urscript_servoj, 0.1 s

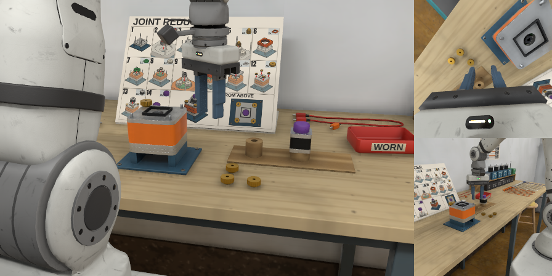R joints 8 11 116 0 53 29, 486 -62 119, -1 0 -100, 60 80 0, 35. Torso joints 405. Base. Camera -222 -220 334, 91 21 -35, 22 -97 -1
servoj([0.1449, 0.1996, 2.0313, -0.0003, 0.9180, 0.5007])
rq_move(173)
set_torso([0.405])
set_base([0.000, 0.000, 0.0000])

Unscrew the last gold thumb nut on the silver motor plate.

servoj([0.1129, 0.1941, 2.0109, 0.0014, 0.9438, 0.7149])
